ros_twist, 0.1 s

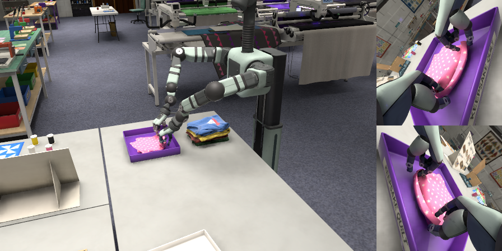R 550 -86 33, 1 0 -100, 91 41 1, 11, tips 13 23 104, 13 56 105, 5 36 62, -8 33 56. L 549 46 32, 0 0 -100, -91 40 -1, 6, tips 13 -26 104, 13 -53 106, 6 -36 62, -8 -34 55. Base. Camera 882 1571 893, -26 -86 -44, -95 30 -3

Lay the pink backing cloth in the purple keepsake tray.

right_twist: {linear: {x: -0.021, y: -0.001, z: 0.026}, angular: {x: 0.00, y: 0.11, z: 0.00}}
right_gripper: {position: 0.014}
right_thumb: {thumb_x: 0.000, thumb_y: -0.025, thumb_z: 0.000}
right_index: {index_x: 0.003, index_y: 0.026, index_z: 0.000}
right_middle: {middle_x: 0.000, middle_y: 0.000, middle_z: 0.000}
right_ring: {ring_x: 0.000, ring_y: 0.000, ring_z: 0.000}
left_twist: {linear: {x: -0.023, y: 0.004, z: 0.033}, angular: {x: 0.01, y: 0.13, z: 0.00}}
left_gripper: {position: 0.010}
left_thumb: {thumb_x: 0.001, thumb_y: 0.019, thumb_z: -0.002}
left_index: {index_x: -0.004, index_y: -0.020, index_z: 0.001}
left_middle: {middle_x: 0.000, middle_y: 0.000, middle_z: 0.000}
left_ring: {ring_x: 0.000, ring_y: 0.000, ring_z: 0.000}
cmd_vel: {linear: {x: 0.000, y: 0.000}, angular: {z: 0.00}}
